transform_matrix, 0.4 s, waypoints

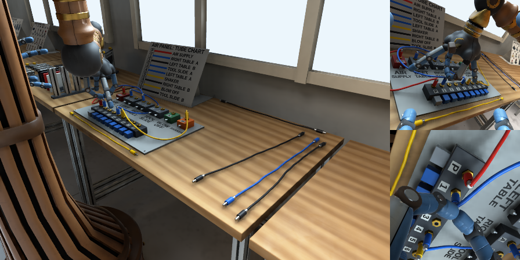R 304 127 92, 0 0 -100, 97 -24 0, 0, tips 0 -7 163, 132 0 169, 0 8 163, -133 0 168. L 122 298 244, 84 -55 2, -19 -26 95, 195, tips 0 110 179, 110 0 179, 0 -109 179, -109 0 179. Camera -220 -1006 505, 63 64 -44, 72 -70 0
right matrix: 0.243 0.970 0.003 0.304 0.970 -0.243 0.001 0.127 0.001 0.002 -1.000 0.092; gripper: 0.000; thumb: 0.000 -0.007 0.163; index: 0.132 0.000 0.169; middle: 0.000 0.008 0.163; ring: -0.133 0.000 0.168
left matrix: 0.513 -0.189 0.837 0.122 0.795 -0.262 -0.547 0.298 0.323 0.946 0.016 0.244; gripper: 0.195; thumb: 0.000 0.110 0.179; index: 0.110 0.000 0.179; middle: 0.000 -0.109 0.179; ring: -0.109 0.000 0.179

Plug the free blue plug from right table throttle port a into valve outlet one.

right matrix: 0.243 0.970 0.002 0.304 0.970 -0.243 0.001 0.128 0.001 0.002 -1.000 0.090; thumb: 0.000 -0.004 0.160; index: 0.127 0.000 0.172; middle: 0.000 0.003 0.159; ring: -0.129 0.000 0.170
left matrix: 0.514 -0.189 0.837 0.122 0.795 -0.262 -0.547 0.298 0.323 0.946 0.015 0.244; middle: 0.000 -0.110 0.179; ring: -0.110 0.000 0.179
